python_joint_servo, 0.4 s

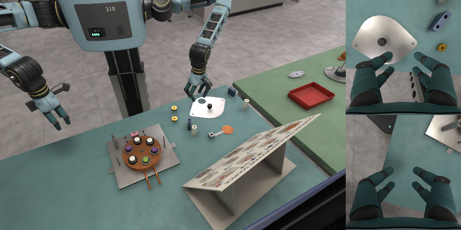R joints 108 51 -119 116 95 -72 19, 424 -194 1029, 0 0 -100, 74 67 0, 38, tips 18 -27 131, 19 27 131, -19 28 131, -19 -27 131. L joints 48 106 -82 138 -108 61 -29, 261 368 950, 0 0 -100, 39 -92 0, 42, tips 19 29 131, 19 -29 131, -19 -28 131, -19 29 131. Torso joints 804. Base. Camera 955 197 1555, -69 5 -72, 11 99 -3
right.servo_j([1.892, 0.897, -2.071, 2.018, 1.652, -1.265, 0.326])
right.gripper.move(0.038)
right.move_thumb(0.018, -0.027, 0.131)
right.move_index(0.019, 0.027, 0.131)
right.move_middle(-0.019, 0.028, 0.131)
right.move_ring(-0.019, -0.027, 0.131)
left.servo_j([0.839, 1.845, -1.426, 2.414, -1.887, 1.064, -0.509])
left.gripper.move(0.042)
left.move_thumb(0.019, 0.029, 0.131)
left.move_index(0.019, -0.029, 0.131)
left.move_middle(-0.019, -0.028, 0.131)
left.move_ring(-0.019, 0.029, 0.131)
torso.move(0.804)
base.move(0.000, 0.000, 0.000)

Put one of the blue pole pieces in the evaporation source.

right.servo_j([1.891, 0.895, -2.072, 2.016, 1.651, -1.264, 0.326])
right.gripper.move(0.039)
right.move_index(0.019, 0.028, 0.131)
left.servo_j([0.827, 2.091, -1.571, 2.215, -1.687, 0.833, -0.973])
left.gripper.move(0.041)
